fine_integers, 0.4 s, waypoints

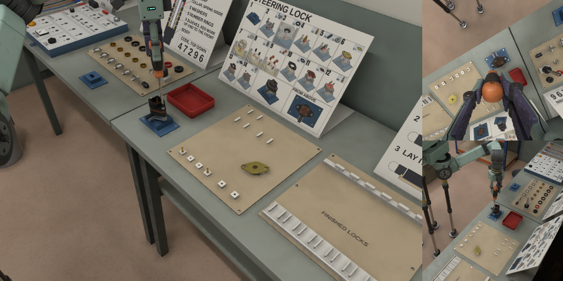R 658 -47 250, 0 0 -100, 58 81 0, 31. Base. Camera 154 -678 682, 55 49 -68, 66 -75 0
65848,-4723,24986,9615,29857,7,3122,0,0,0

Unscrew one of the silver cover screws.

65885,-4838,24717,-1667,31356,9,2195,-11,-4,0
